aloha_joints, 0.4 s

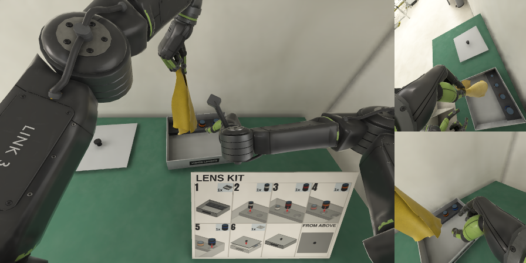R joints 85 35 -96 129 -154 96 -21, 491 -74 232, 53 48 -70, 66 -75 -1, 21, tips 15 22 125, 15 72 126, 6 43 74, -10 40 66, -21 39 60. L joints 114 -13 -109 22 104 -116 136, 583 33 390, 13 -27 -95, 26 -92 29, 0, tips 12 -39 125, 18 -53 126, 7 -45 63, -10 -43 56, -22 -42 51. Torso joints 473. Base. Camera 104 -4 621, 68 -2 -73, -3 -100 0
[1.992, -0.223, -1.895, 0.377, 1.818, -2.025, 2.366, 0.00, 0.012, -0.039, 0.125, 0.018, -0.053, 0.126, 0.007, -0.045, 0.063, -0.010, -0.043, 0.056, -0.022, -0.042, 0.051, 1.479, 0.613, -1.672, 2.252, -2.688, 1.669, -0.372, 0.22, 0.015, 0.022, 0.125, 0.015, 0.072, 0.126, 0.006, 0.043, 0.074, -0.010, 0.040, 0.066, -0.021, 0.039, 0.060, 0.473, 0.000, 0.000, 0.000]

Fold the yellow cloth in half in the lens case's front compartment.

[2.006, -0.226, -1.963, 0.382, 1.889, -2.010, 2.365, 0.00, 0.016, -0.054, 0.121, 0.019, -0.039, 0.122, 0.007, -0.045, 0.063, -0.010, -0.043, 0.056, -0.021, -0.042, 0.051, 1.545, 0.275, -1.738, 2.082, -2.494, 1.989, -0.025, 0.23, 0.016, 0.021, 0.125, 0.015, 0.073, 0.126, 0.006, 0.044, 0.074, -0.010, 0.040, 0.066, -0.021, 0.039, 0.059, 0.473, 0.000, 0.000, 0.000]
